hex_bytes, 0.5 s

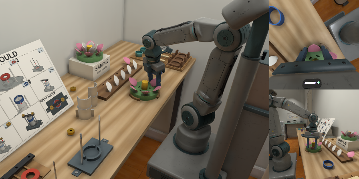R 135 603 1061, 15 98 11, 55 0 -83, 51. Camera 649, 3 52 85, 100 -6 0

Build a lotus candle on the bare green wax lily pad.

8367FB6E6800800800899
